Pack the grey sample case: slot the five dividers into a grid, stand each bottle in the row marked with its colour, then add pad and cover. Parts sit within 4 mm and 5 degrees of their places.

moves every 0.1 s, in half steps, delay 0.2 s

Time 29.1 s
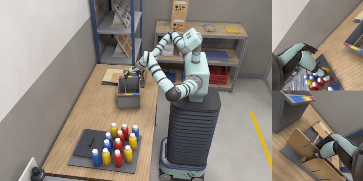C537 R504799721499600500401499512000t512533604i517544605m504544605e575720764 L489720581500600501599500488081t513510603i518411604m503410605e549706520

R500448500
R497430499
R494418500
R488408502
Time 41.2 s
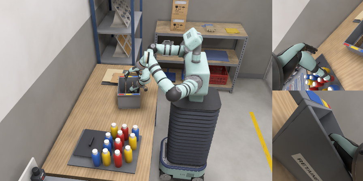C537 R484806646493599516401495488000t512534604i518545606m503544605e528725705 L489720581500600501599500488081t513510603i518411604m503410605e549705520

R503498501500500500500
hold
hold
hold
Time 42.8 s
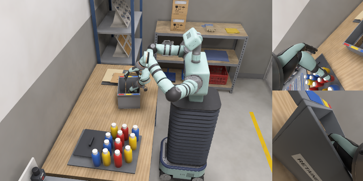C537 R484806646494599516401496488002t512532605i518547606m503546606e528725705 L489720581500600501599500488081t513510603i518411604m503410605e549705520

hold
Rt501497500
hold
hold
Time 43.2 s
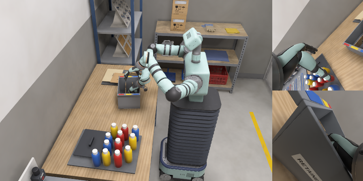C537 R484806646494599516401496488012t513527605i518552606m503552606e528725705 L489720581500600501599500488081t513510603i518411604m503410605e549705520

hold
R503482503500500506500
R503468503t500498500i500502500m500502500
R502456506498502501500
R500450508492504496500
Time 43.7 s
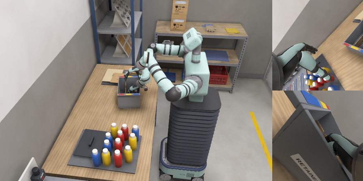C537 R484802647492598516401494488013t513526605i518553606m503553606e528723705 L489720581500600501599500488081t513510603i518411604m503410605e549705520

R500450515484506490500
R496450522477510488500
R496460522477510488500
R499470517482506491500
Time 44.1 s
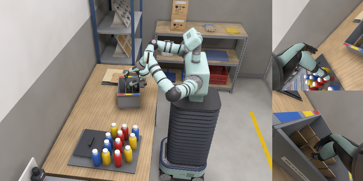C537 R484792650499600503400499495016t513525605i518554606m503554606e531718713 L489720581500600501599500488081t513510603i518411604m503410605e549705520

R500482508
R501492504497502499500
hold
hold
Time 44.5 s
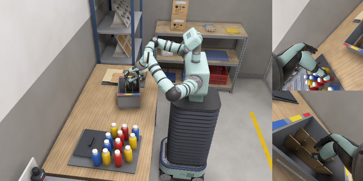C537 R484789651502600497400502497016t513525605i518554606m503554606e532717718 L489720581500600501599500488081t513510603i518411604m503410605e549705520

R503478501
R503454503t500501500i500498500m500499500
R506432513t500505499i500496499m500498499
R510422526t500502500i500498500m500498500
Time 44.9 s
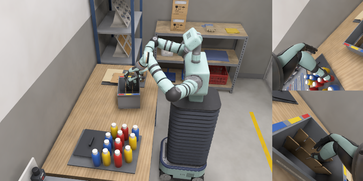C537 R484783651502600497400502497014t513526605i518553606m503553606e533714718 L489720581500600501599500488081t513510603i518411604m503410605e549705520

R518448559501502497500
R526480590501504496500
R528496604501506496500
R529500608501506496500
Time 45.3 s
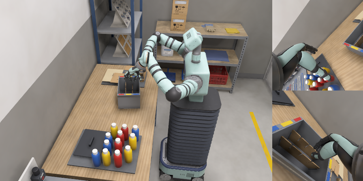C537 R487774662503600497400503498011t513527604i518551606m503552606e540707729 L489720580500600501599500488081t513510603i518411604m503410605e549705520

R530500606501506496500
R530498604501506496500
R530498604501504496500
R530498604501504496500
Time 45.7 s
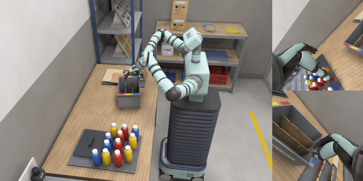C537 R494774688506600497400506503011t513527605i518551606m503552606e553706746 L489720581500600501599500488081t513510603i518411604m503410605e549705520

R529498606503506495500
R528500604503506495500
R528500604501506497500
R528498604501506497500
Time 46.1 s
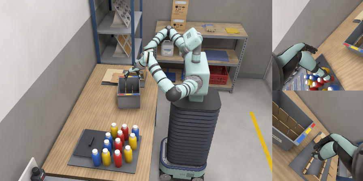C537 R500774711509600497401509507011t513527605i518551606m503552606e570707759 L489720581500600501599500488081t513510603i518411604m503410605e549705520

R529496602501504496500
R529498600501504496500
R527510594501506497500
R524524585501506497500
